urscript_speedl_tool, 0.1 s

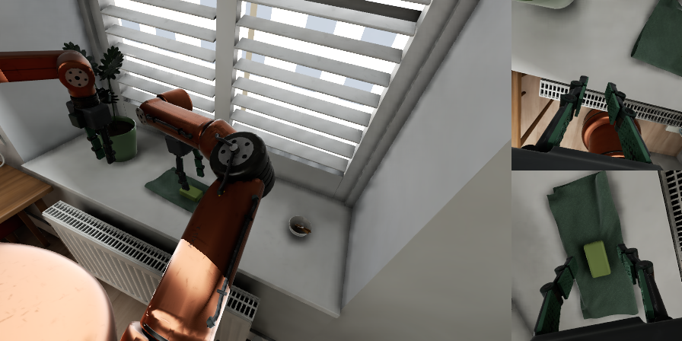R -144 585 607, 16 99 -7, -45 1 -89, 70. L -429 530 621, 0 100 0, 92 0 -38, 33. Camera 693, 9 65 76, 99 -13 0

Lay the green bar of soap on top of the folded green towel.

speedl(in_tool([0.200, 0.067, -0.041, 0.00, 0.00, 0.00]), a=5) # right
rq_move(126) # right
speedl(in_tool([0.000, 0.000, 0.000, 0.00, 0.00, 0.00]), a=5) # left
rq_move(195) # left
